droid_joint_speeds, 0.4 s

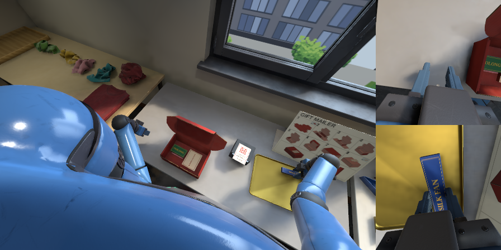R joints 27 32 47 0 -78 -122, 549 -458 802, 0 0 -100, 100 8 0, 31. L joints 49 -7 118 17 -97 -48, 361 439 924, 37 -2 -93, -6 -100 0, 34. Torso joints 750. Base. Camera 94 29 1661, 48 23 -85, 43 -90 0

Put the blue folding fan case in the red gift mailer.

[-0.07, -0.31, 0.78, 0.01, -0.47, 0.09, 0.73, -0.01, 0.00, 0.00, 0.00, 0.00, 0.00, 0.64, 0.000, 0.000, 0.000, 0.000]
